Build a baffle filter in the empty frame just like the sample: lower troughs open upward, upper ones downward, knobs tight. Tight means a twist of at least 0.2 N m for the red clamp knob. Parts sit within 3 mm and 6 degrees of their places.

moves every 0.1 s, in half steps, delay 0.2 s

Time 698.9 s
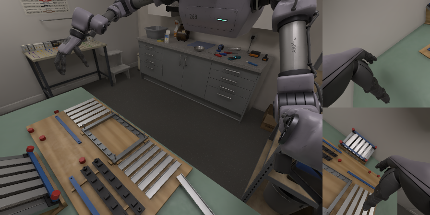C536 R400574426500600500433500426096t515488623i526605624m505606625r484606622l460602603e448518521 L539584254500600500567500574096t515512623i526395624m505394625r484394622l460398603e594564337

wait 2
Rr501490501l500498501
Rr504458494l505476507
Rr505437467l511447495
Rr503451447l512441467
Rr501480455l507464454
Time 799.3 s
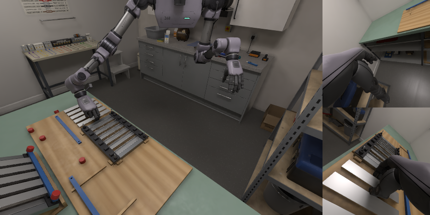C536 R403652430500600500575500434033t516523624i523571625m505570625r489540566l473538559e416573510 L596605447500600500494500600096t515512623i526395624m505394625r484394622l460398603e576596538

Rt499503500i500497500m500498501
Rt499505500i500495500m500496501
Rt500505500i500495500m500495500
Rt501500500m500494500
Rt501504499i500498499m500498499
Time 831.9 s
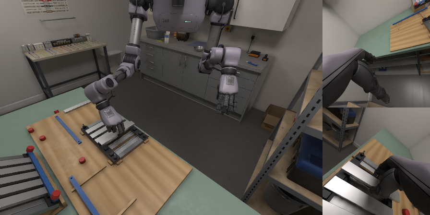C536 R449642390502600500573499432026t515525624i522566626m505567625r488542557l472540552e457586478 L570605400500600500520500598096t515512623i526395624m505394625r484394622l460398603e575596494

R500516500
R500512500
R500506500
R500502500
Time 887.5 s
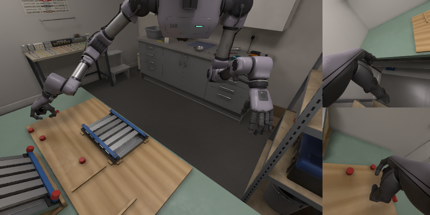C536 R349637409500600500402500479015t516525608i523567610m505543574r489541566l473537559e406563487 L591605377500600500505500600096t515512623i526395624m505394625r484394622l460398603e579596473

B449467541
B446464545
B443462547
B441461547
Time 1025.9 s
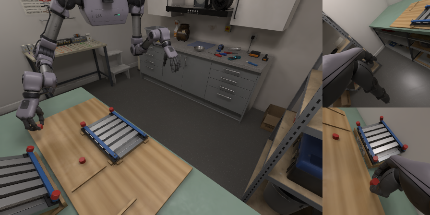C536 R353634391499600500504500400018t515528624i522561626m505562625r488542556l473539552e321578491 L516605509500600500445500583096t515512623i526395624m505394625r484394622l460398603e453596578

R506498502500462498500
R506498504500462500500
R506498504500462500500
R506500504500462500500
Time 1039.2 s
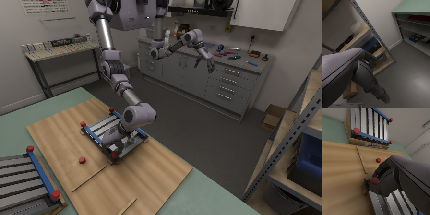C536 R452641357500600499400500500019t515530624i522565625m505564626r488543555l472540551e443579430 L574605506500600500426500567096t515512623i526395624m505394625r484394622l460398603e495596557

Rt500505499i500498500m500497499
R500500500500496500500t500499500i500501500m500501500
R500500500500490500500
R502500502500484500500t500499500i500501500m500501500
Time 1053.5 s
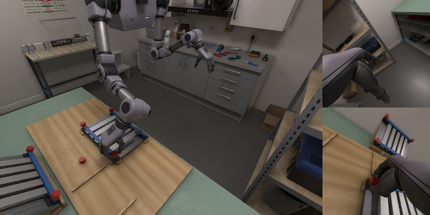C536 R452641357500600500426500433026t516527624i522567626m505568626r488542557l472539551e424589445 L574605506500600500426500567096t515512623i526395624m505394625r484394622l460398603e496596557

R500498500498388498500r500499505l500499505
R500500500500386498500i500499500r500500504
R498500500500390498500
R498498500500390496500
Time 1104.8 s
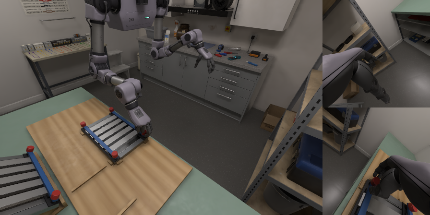C536 R481641391499600500581501442030t515524624i522569625m505570626r489541561l473538556e408593465 L574605506500600500426500567096t515512623i526395624m505394625r484394622l460398603e496596557

R498498496502386498500
R500498496502386498500r500500501
R502496498502386498500
R502496498502388498500
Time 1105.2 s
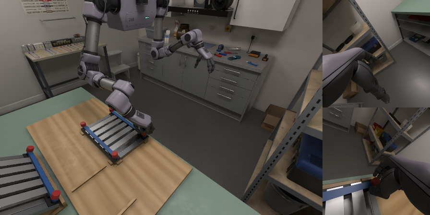C536 R480641390499600499595501531031t515524624i523570625m505570626r489540565l473538559e410586441 L574605506500600500426500567096t515512623i526395624m505394625r484394622l460398603e495596557

R502498498502392500500
R502498498502412502500
R502496500502438502500
R500498502502466502500
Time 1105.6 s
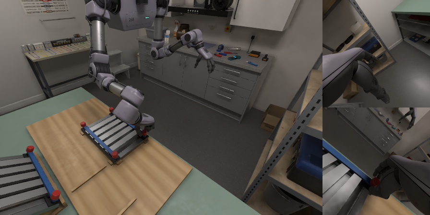C536 R481641390501600500544500590031t515524624i523570625m505570626r489540566l473538559e432582432 L574605506500600500425500567096t515512623i526395624m505394625r484394622l460398603e495596557

hold
R500500500
hold
Rm500497499
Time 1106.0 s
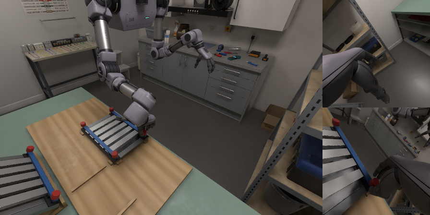C536 R481641390500600501524499597031t515524624i523570625m505570626r489540566l473538559e437581432 L574605506500600500426500567096t515512623i526395624m505394625r484394622l460398603e495596557

R500500500500506500500t500504500i500497500m500494499
R500500500500518500500
R498502500498554500500i500496500m500495500
R498502502498592500500t500498500i500496500m500496500
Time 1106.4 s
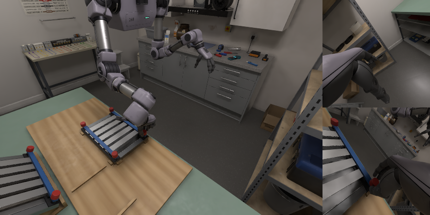C536 R481641390500600501530499596025t515527624i522568625m505565625r489540566l473538559e436581432 L574605506500600500426500567096t515512623i526395624m505394625r484394622l460398603e496596557

R496500504500610500500m500496500
R500500502502612498500i500496500m500501500
R500500500500612498500i500496500m500500499
R500500500498612498500i500496500
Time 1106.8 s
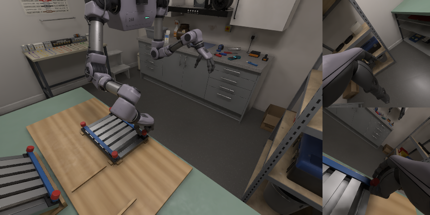C536 R481641390499600500587501550024t515525624i522563625m505564626r489540566l473538559e413585439 L574605506500600500426500567096t515512623i526395624m505394625r484394622l460398603e496596557

R500500502498614498500t500505500i500499500m500496499
R500500500498614498500t500510498i500497498m500493498r500500498l500500498
R500500498498612498500t501514497i500495498m500491497r500500497
R500500498498614500500m500491497r500500497l500500497
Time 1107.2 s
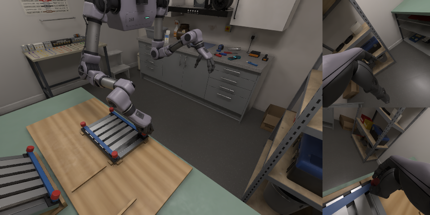C536 R481641391499600501598501479021t515527624i522562625m505565626r489540566l473538559e404589451 L574605507500600500426500567096t515512623i526395624m505394625r484394622l460398603e496596557

R500498500498612502500i500494499m500490497r500500497
R498500500498614502500r500500497l500500498
R498500500498610502500m500489496r500500497l500500498
R498500502498610504500t500509497r500501497l500500498
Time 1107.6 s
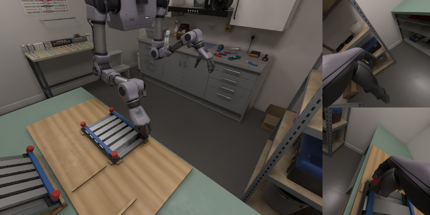C536 R482641390501600502549501413017t516531623i522562625m505565626r489540562l473538556e414595471 L574605506500600500425500567096t515512623i526395624m505394625r484394622l460398603e495596557

R498500502500612504500r500501497l500501498
R496500502500612504500
R496500504500614504500t499508498r500501498l500501498
R498500504502614504500
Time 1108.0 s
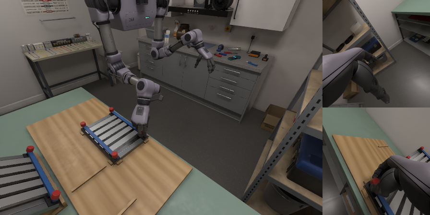C536 R482641390502600501470501405017t516531623i522562625m505565626r488541558l473538553e434595477 L574605506500600500426500567096t515512623i526395624m505394625r484394622l460398603e495596557

R498500504502614502500
R498500506502610502500r500501499l500501499
R498500506502594502500
R498500508504568502500
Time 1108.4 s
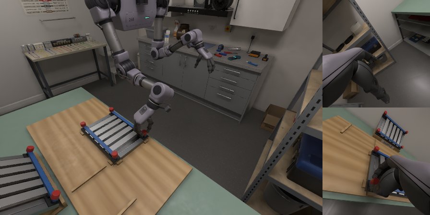C536 R481641389502600499405501468018t516530624i522562625m505564626r488542556l472539551e454589461 L574605506500600500426500567096t515512623i526395624m505394625r484394622l460398603e495596557

R500500508504538502500
hold
Rt498510497m500492497
hold
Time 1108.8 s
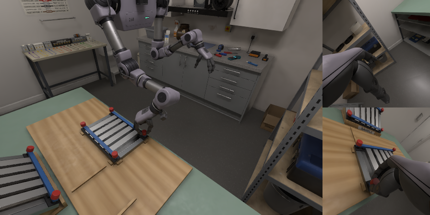C536 R481641389500600499400500499018t516530624i522561625m505563626r488543555l472540551e457585454 L574605506500600500426500567096t515512623i526395624m505394625r484394622l460398603e495596557

R500502502500500500500
hold
hold
R502500504
R500500502500500500500
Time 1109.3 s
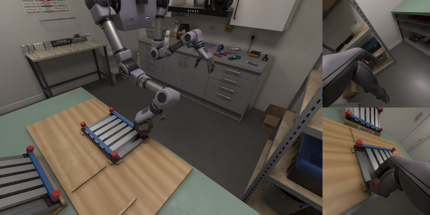C536 R481641389501600499400501500017t516530624i522561625m505564626r488543555l472540551e457585454 L574605506500600500426500567096t515512623i526395624m505394625r484394622l460398603e495596557

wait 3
Ri500496498
R502500506502498500500t499505499i500498499m500496499
R502500508502494500500t500499500i500500501m500501500
R502500508502490502500i500500501
R502502508502478502500i500500499
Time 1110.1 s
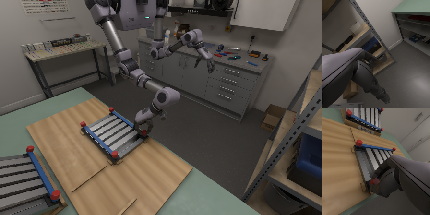C536 R481641389501600499400501499018t516529624i522562625m505564626r488543555l472540551e457586454 L574605506500600500426500567096t515512623i526395624m505394625r484394622l460398603e495596557

R502502506502442500500t499499500i500500499m500501500
R502502506500408498500t499498500i500500499m500502500
R502502506500394498500t500495500i500504500m500506500r500500501l500500501
R502500502500388500500t500496500i501506499m500505499r500499505l500499504
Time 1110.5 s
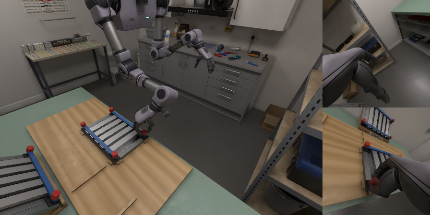C536 R481641390500600501409501458023t516527624i522565626m505566626r488543555l472540551e452590463 L574605506500600500426500567096t515512623i526395624m505394625r484394622l460398603e496596557

R502500502498386500500t500498500m500503499r500499506l501498505
R498500502498386498500r500499505l501498506
R496500502498386498500i500500501r500499505
R498498500498386498500m500499500r500499504l500500503
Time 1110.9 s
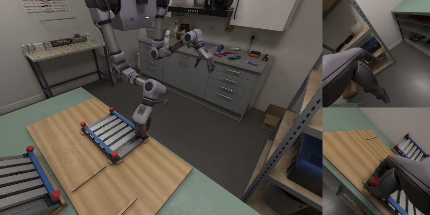C536 R481641390500600502469502405032t515524624i523571625m505571625r488541561l473538556e437595476 L574605507500600500426500567096t515512623i526395624m505394625r484394622l460398603e496596557

R500498500498390498500r500499503
R498498498498388498500
R496498500500388498500
R498496500500388496500
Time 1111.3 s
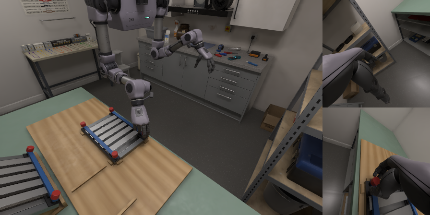C536 R481642391499600501551501414031t515524624i523570626m505570625r489540565l473538559e417595473 L574605506500600500426500567096t515512623i526395624m505394625r484394622l460398603e496596557

R500496498500386496500
R500496498502386498500
R498498498502388498500
R500498498502388498500
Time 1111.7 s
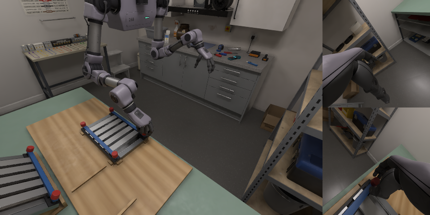C536 R481641391499600500598501479031t515524624i523570626m505570625r489540566l473538559e404590454 L574605506500600500426500567096t515512623i526395624m505394625r484394622l460398603e496596557

R500498496502388498500
R502496496502388498500
R500496496502386500500
R500498498502392500500
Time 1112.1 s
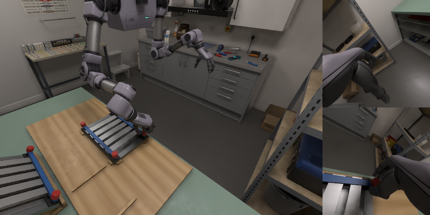C536 R480641390500600499580501559031t515524624i523570626m505570625r489540566l473538559e415585437 L574605506500600500425500567096t515512623i526395624m505394625r484394622l460398603e495596557

R502498500502414500500
R502496502502438502500
R500498500502466502500
hold
